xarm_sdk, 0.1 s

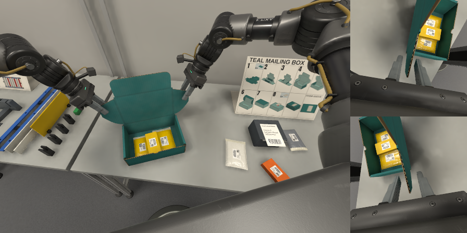R 577 -171 198, -8 47 -88, 100 0 -9, 37. L 575 163 197, -8 -47 -88, -100 0 9, 28. Head -14 52. Camera 124 -18 650, 60 -15 -79, -24 -97 0
right.set_servo_cartesian([576.5, -170.7, 197.8, -174.3, -27.7, 87.6])
right.set_gripper_position(290)
left.set_servo_cartesian([574.8, 162.7, 196.6, 174.0, -27.9, -87.3])
left.set_gripper_position(213)
head.move(-14.1, 52.1)

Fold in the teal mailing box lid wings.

right.set_servo_cartesian([576.3, -170.5, 198.2, -174.4, -27.8, 87.6])
right.set_gripper_position(0)
left.set_servo_cartesian([574.7, 162.9, 197.1, 174.2, -28.0, -87.3])
left.set_gripper_position(0)
head.move(-14.2, 52.1)
